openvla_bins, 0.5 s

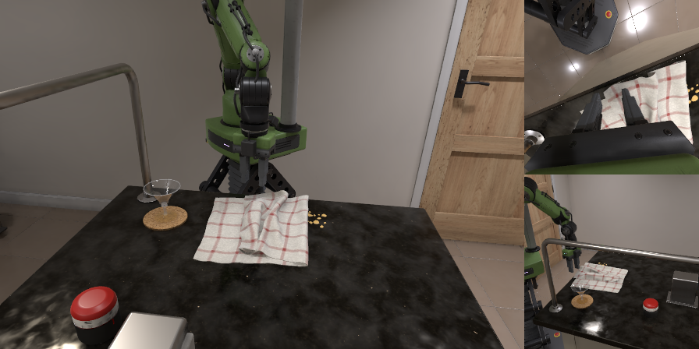R -21 10 891, -2 91 42, 93 17 -32, 37. Camera 1340, 1 -91 -42

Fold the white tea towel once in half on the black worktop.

120 127 129 130 70 100 108
